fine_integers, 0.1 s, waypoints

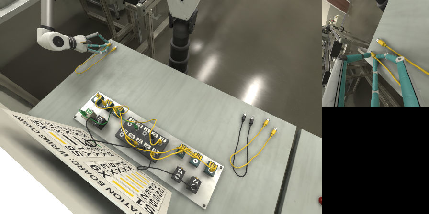R 241 -392 14, -76 20 -62, 60 -16 -79, 14, tips 0 -22 199, 9 4 201, -7 4 200. Base. Camera 772 259 688, -40 -22 -89, -45 89 -2
24114,-39221,1394,-18478,-14198,6907,1375,0,-2173,19928,914,365,20116,-735,374,20022,0,0,0

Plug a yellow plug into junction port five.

25608,-38675,4765,-18431,-14280,6952,50,0,-2115,19929,-10,177,19797,153,284,19740,4,54,-1
